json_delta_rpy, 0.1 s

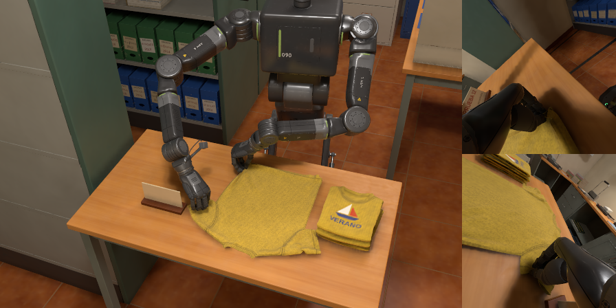R 543 -264 16, -4 3 -100, 64 76 0, 0, tips 15 38 125, 20 51 126, 4 49 125, -13 47 122, -28 49 109. L 318 -166 16, 0 0 -100, 17 99 0, 0, tips 15 -38 125, 22 -51 126, 5 -48 125, -12 -47 122, -28 -49 109. Base. Camera 1717 157 1260, -75 -20 -64, -22 98 -5

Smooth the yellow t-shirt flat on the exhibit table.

{"right": {"thumb": {"thumb_x": 0.9, "thumb_y": 4.6, "thumb_z": -4.6}, "index": {"index_x": -0.8, "index_y": -2.5, "index_z": -2.0}, "middle": {"middle_x": 0.0, "middle_y": -1.3, "middle_z": -0.6}}}
